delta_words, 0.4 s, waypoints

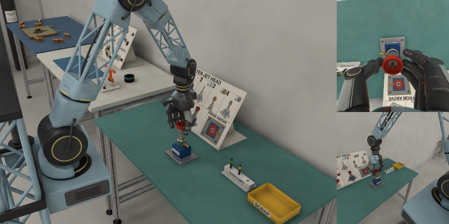R 60 772 1273, 0 100 0, -46 0 89, 48, tips 0 -37 176, 30 34 178, 0 34 178, -30 34 178. Camera 1734, 0 48 88, 100 0 0

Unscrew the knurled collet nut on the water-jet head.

R close 8t500502500i500492500m500495500r500492500
